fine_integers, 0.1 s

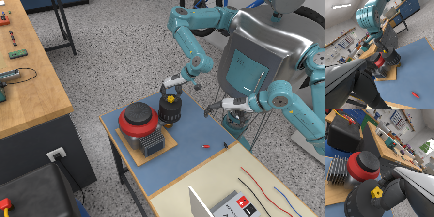R 531 -82 206, 0 0 -100, 69 -72 0, 26, tips 14 24 125, 21 65 126, 3 65 125. L 460 161 254, 6 -8 -99, -59 80 -11, 96, tips 15 21 118, 21 -115 119, 4 -116 120. Base. Camera 965 438 846, -42 -55 -72, -82 57 4
53098,-8153,20590,-29131,-11698,-28,2615,1442,2418,12505,2139,6545,12628,344,6521,12542,46030,16115,25440,-9778,29446,-1551,9600,1485,2069,11817,2132,-11499,11912,371,-11559,12024,0,0,0

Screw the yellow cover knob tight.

53092,-8166,20490,-31217,-3904,56,1117,1542,3018,12404,2139,6144,12528,344,6321,12442,46079,16118,25293,-9759,29461,-1574,9600,1486,2009,11835,2135,-11461,11839,376,-11561,12019,-1,9,1
